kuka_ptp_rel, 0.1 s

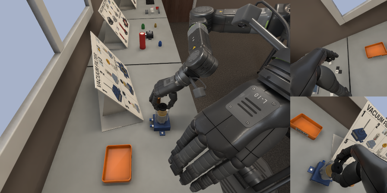R joints 78 53 -83 110 45 -86 85, 509 -271 981, 1 0 -100, 88 -47 0, 25, tips 16 27 124, 24 67 125, 6 67 125, -10 43 55, -22 42 51. L joints 82 -7 -35 69 20 -109 37, 583 -15 1200, 0 0 -100, -100 0 0, 96, tips 15 12 123, 21 -106 124, 4 -106 125, -13 -107 122, -28 -104 102. Torso joints 342. Camera 716 47 1457, -26 -62 -74, -91 42 -3

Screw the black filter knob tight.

R: PTP_REL {A1 -0.18, A2 -1.45, A3 0.43, A4 -1.06, A5 0.07, A6 -3.16, A7 3.60}
R: GRIP(10.0)
L: PTP_REL {A1 0.07, A2 -0.04, A3 0.00, A4 -0.06, A5 0.00, A6 -0.01, A7 0.00}
